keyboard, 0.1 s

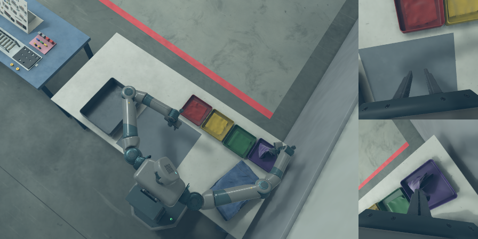R 809 2034 496, -5 96 27, 17 27 -95, 3. L 48 2028 672, 0 100 0, 80 0 -60, 40. Base. Camera 2976, 5 94 34, 100 -5 0

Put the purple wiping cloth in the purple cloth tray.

R> f6 s6 i1 x3
